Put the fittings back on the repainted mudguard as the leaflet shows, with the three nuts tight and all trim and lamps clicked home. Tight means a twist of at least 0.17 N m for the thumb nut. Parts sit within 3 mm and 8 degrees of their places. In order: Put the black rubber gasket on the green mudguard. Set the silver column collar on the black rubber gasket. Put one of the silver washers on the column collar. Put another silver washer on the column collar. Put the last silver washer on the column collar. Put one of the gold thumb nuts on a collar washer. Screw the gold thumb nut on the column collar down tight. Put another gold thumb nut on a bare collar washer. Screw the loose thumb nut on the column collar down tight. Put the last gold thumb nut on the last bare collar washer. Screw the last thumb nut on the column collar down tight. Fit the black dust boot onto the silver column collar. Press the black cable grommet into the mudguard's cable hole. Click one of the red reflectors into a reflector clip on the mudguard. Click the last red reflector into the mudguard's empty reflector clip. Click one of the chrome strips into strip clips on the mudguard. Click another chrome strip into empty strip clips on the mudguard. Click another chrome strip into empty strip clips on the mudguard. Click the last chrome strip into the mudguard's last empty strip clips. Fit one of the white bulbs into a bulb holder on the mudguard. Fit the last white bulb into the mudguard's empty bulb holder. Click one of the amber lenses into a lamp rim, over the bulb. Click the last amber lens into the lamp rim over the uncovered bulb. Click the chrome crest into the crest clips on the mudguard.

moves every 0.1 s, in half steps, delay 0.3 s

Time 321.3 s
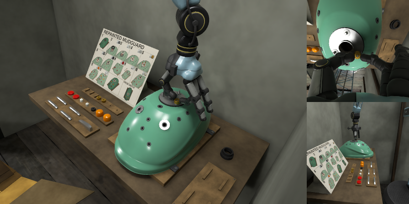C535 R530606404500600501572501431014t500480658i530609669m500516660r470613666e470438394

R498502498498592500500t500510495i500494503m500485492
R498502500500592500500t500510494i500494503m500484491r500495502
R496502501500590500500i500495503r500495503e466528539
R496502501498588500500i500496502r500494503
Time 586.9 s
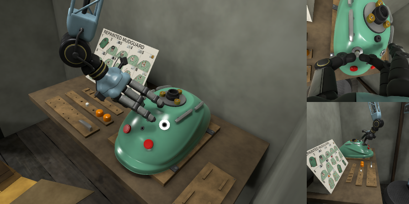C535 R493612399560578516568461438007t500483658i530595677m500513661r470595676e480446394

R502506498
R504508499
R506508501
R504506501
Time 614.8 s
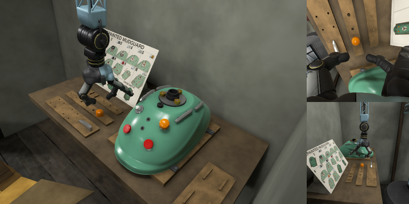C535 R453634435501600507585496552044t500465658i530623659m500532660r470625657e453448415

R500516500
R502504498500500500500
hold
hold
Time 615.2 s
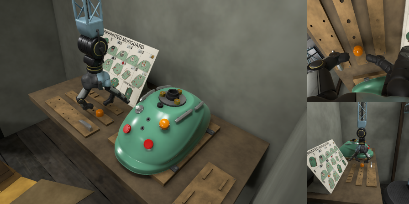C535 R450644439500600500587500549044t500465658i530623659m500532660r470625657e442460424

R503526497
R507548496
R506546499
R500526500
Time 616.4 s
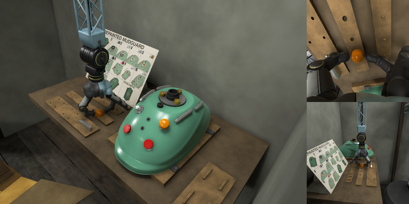C535 R451653438500600500587500549041t500467658i530622659m500531660r470625657e444469426

Rt500502500m500495500
R500498500t500498499m500499499
R500488498t500500499i500502498m500497498r500497503
R500478498t500502498i500498502m500494497r500493506
R502466498501502496500t500504498i500493505m500493497r500493506
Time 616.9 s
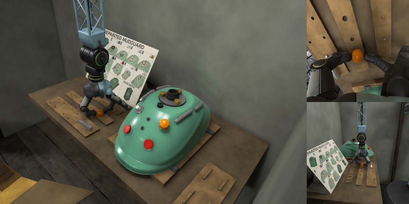C535 R451653438500600500587500549030t500472658i530622660m500526661r470625657e444469426

R505456495502502491500t500505498i500491507m500493498r500492506
R511442485505502487500i500492506r500492506
R520430473506502482500i500492505r500492506
R532424460507502478500t500505499i500493505m500493498r500492505
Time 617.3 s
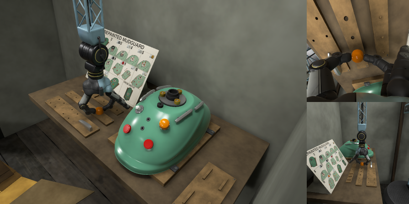C535 R451649438501600500588499548029t500472657i530619662m500524659r470620661e443464425

R538426452507502476500i500494504r500492505
R545432445507502476500i500494504r500492505
R550438441507504476500i500498501m500492497r500492505
R556444438509504475500i500499500r500492505
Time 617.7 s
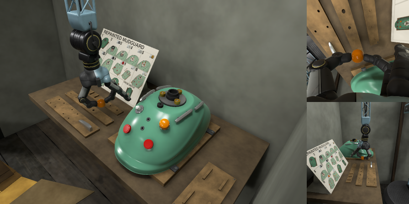C535 R455634432514599505587485547028t500472657i530608670m500524660r470611668e435450424

R560446437509502475500e490476492
R564450432509502475500i500498501e497484495
R564454432509504475500i500495502r500499500
R563462434507504478500
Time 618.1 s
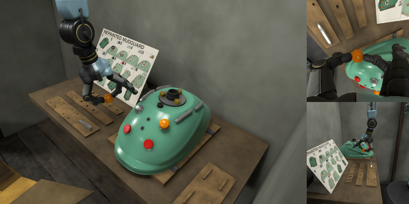C535 R467620420531594511584467543028t500473657i530604672m500524660r470601674e431440421

R560468441507502478500
R549480454506502482500i500495502r500498501
R538490467505502487500
R529504483504502489500
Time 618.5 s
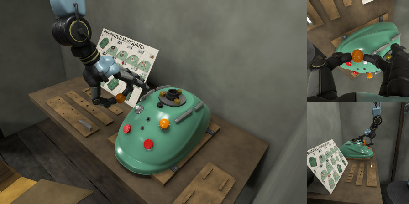C535 R481609406547587517578451539028t500473658i530600674m500524660r470598675e433437419

R520516498
R509514502
R502504500500500498500
hold
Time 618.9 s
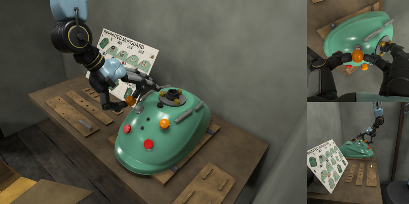C535 R490606399556581519573441535028t500473658i530595676m500524660r470596676e438441419

hold
R507512503
R513522505
R515522505
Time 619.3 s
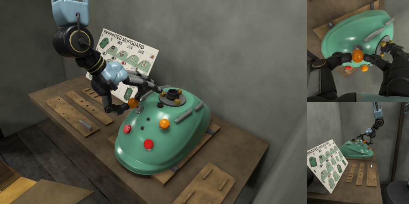C535 R491608399557580519572440535028t500473658i530595676m500524660r470596676e438443421

R512516506
R509512502
R509512502
R509510502
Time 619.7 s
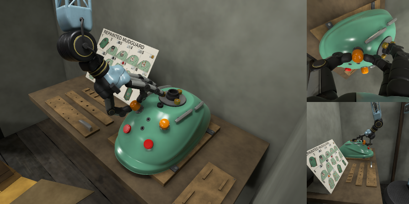C535 R493612400557580519572440536028t500473658i530595676m500524660r470596676e440447421

R505506503
R504506501
R504506501
hold
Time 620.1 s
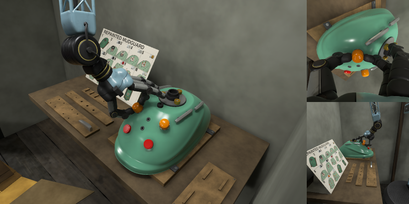C535 R495614400557580519572440536028t500473657i530595676m500524660r470596676e441449422

hold
R498498500t500503500m500493498
R494492499t500502500m500494498
R491486498t500502500i500502499m500495499r500501499
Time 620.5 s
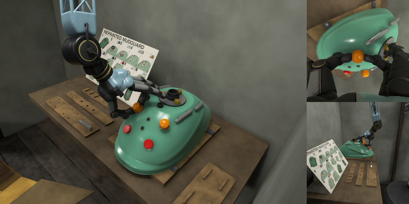C535 R495614400557580519572440536028t500473657i530595676m500524659r470596676e441450422

R487482497t500502499i500504498r500503498
R482476494i500506497m500496498r500506497
R484478493t500503499i500507497m500496499r500507496
R491488496i500507497r500507496
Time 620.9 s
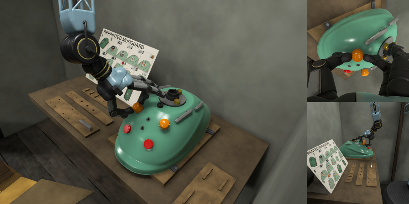C535 R494613400557580519572440536028t500472658i530596676m500524660r470596676e441448421

Ri500506497m500499500r500506497
R500500500t500501501i500522485m500499502r500522484
Rt500504501m500497502
Rt500505501m500496501
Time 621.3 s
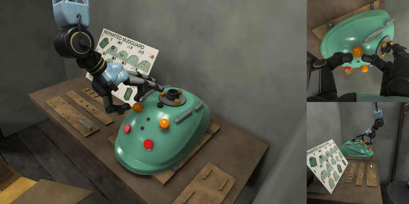C535 R491609399557580519572440535021t500475657i530604672m500519659r470603672e438444421

Rt500505500m500495500
Rt500505500m500494500
Rt500504500m500495500
Rt500504500m500495500
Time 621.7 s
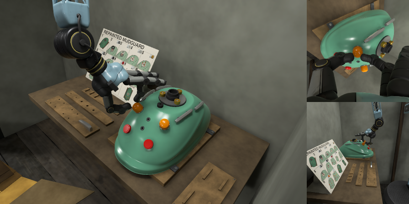C535 R491609399557580519572440535014t500479658i530623659m500516660r470623658e438444421

Rt500504500m500495500
Rt500505500m500495500
R498500500t500500499m500505500
R486498501498498502500t500495499m500510499
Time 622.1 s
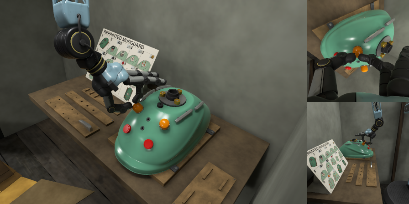C535 R491609399557580519572440535004t500483658i530623658m500510660r470624657e438444421

R472498504495496505500t500491500m500513500
R456508512492492510500t500490500m500511500
R439524522489490515500
R425536531486486520500e466498512
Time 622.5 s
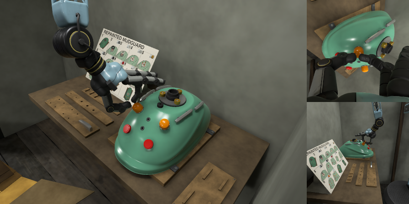C535 R489609399556581519572442537008t500483658i530623658m500514660r470624657e438444421

R416544536485484522500
R414548536485482524500
R418550535485482526500
R420552535485482526500
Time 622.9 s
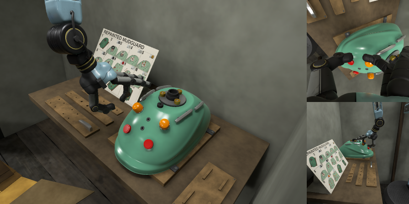C535 R475615405544588516575454548025t500475658i530624658m500523660r470624657e432443422

R419556533487482525500
R420558535487480525500
R428558533489482525500
R440552526493484522500
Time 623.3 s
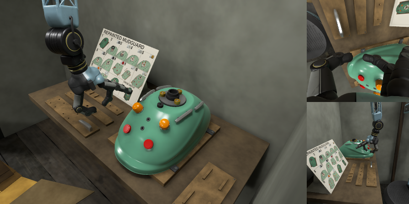C535 R456627412526596510573474563025t500474658i530624658m500523660r470624657e428446425

R455544518494488520500
R476536510497492513500
R491530504500496508500
R498516500
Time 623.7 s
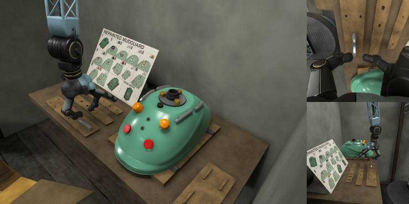C535 R440639418509599505567490573025t500474658i530624658m500523660r470624657e432454427

R500504498500500502500
R500500498
hold
hold
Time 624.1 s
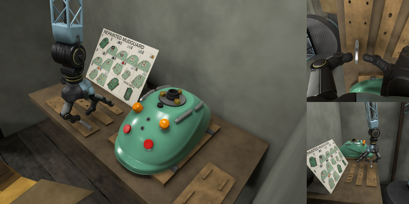C535 R438644419504600504566494575025t500474658i530624658m500523660r470624657e437460426

hold
hold
R502500498
hold
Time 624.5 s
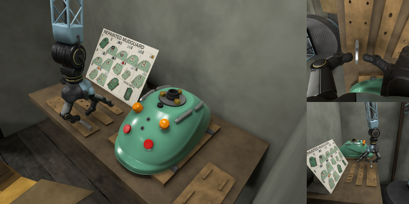C535 R438644419504600504566495575025t500474658i530624658m500523660r470624657e438460426

hold
hold
R507520494
R514540489
R512538489
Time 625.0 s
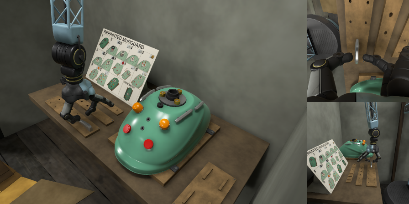C535 R438644419504600504566495575025t500474658i530624658m500523660r470624657e438460426

R505522497
R500508500
hold
Rt500504500m500498500
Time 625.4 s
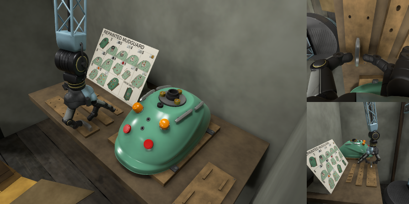C535 R440650417504600504566495575025t500474658i530624658m500523660r470624657e441466427

Rt500507500m500495500
Rm500495500
Rm500495500
Rt500503500m500495500
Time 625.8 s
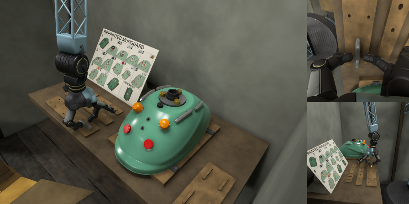C535 R440652417504600504566495575025t500475658i530624658m500523660r470624657e441467427

Rt500502500m500495500
Rt500503500m500495500
Rt500498500m500495500
Rt500500499m500499499r500500501
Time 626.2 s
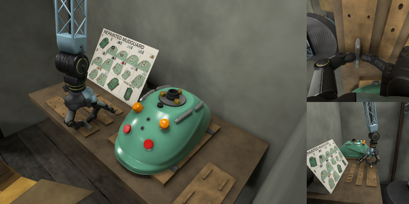C535 R440651417504600504566495575013t500481658i530624658m500517660r470624657e441467427

R500496500t500502498i500499500m500496497r500499502
R500490500i500496503r500495505
R500482500t500504499i500495504m500495498r500493506
R502476500i500496503m500495498r500492506
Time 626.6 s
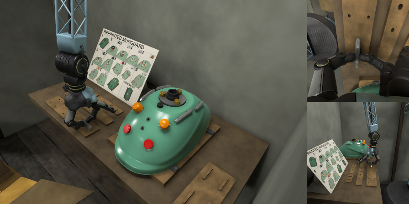C535 R440651417504600504566495575009t500481658i530624658m500513661r470625656e441467427

R502464500500508500500t500505498i500498502m500494497r500492506
R503452497500518502500t500505497i500498502m500492496r500492506
R506438492502528502500t500506497i500498501r500492505
R514432489504534499500i500496502r500492505
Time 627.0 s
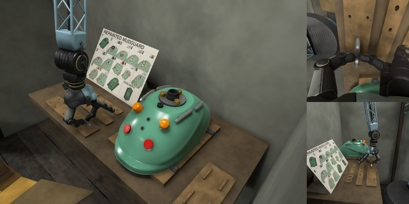C535 R440648417504600504566495575008t500482658i530614666m500513660r470618662e441464426

R519432485504534499500i500497502r500492505
R525436482504534499500r500492505
R530438477506536499500r500492505
R533440472508534498500
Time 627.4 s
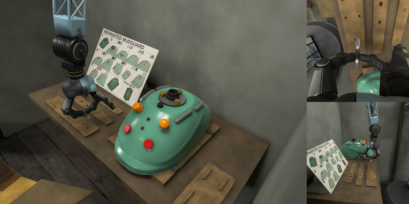C535 R442635416505600505579493561008t500482658i530608671m500513660r470608669e444451421

R537444471507534496500
R538448471509534496500
R542454470511534495500
R548458467512532497500
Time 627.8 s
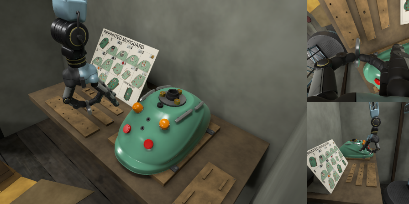C535 R448621411508599508592490537008t500482658i530605672m500513660r470600674e450437412

R547464465512532497500
R545468465513532495500e552478441
R547476463515532494500e558490440
R550482460518530496500e568500431
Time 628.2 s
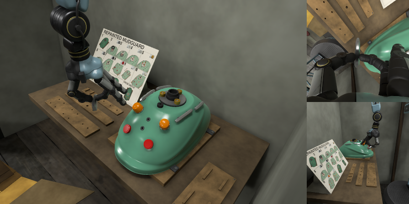C535 R458611405513598513598485512008t500482658i530605672m500513660r470599675e460428400

R554488459519530496500
R552492459519530496500
R549496462521528495500
R549500464521528495500
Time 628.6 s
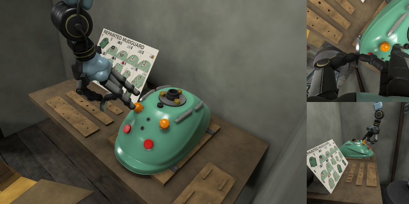C535 R468605397521596520597482486008t500482658i530605672m500513660r470599675e473425386

R551506464523528495500
R553510463525526494500
R549516464525524494500
R546518467526524496500
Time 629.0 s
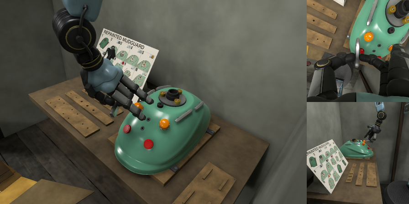C535 R480604389529591529591483462008t500482658i530605672m500513660r470599675e489429370

R543522472526522496500
R540526477523520495500
R529526491519514496500
R515524505512508497500
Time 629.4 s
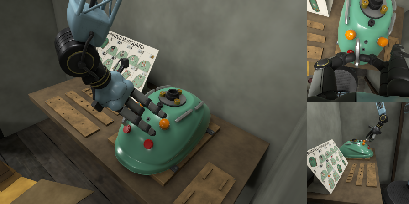C535 R491607381539584538581489442008t500482658i530605672m500513660r470599675e504440351

R508514506506504499500
hold
hold
hold
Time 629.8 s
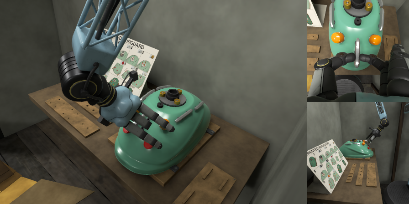C535 R498612379545577544574495432008t500482658i530605672m500513660r470599675e512452339

hold
hold
R498500500
hold
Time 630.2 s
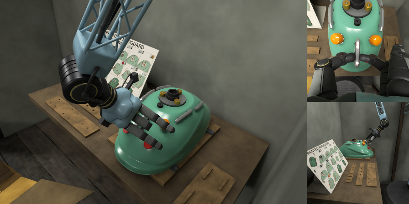C535 R498612380546577545573496432008t500482658i530605672m500513660r470599675e513453339

hold
hold
R506510507505500495500
R511522514510500491500
R511522514
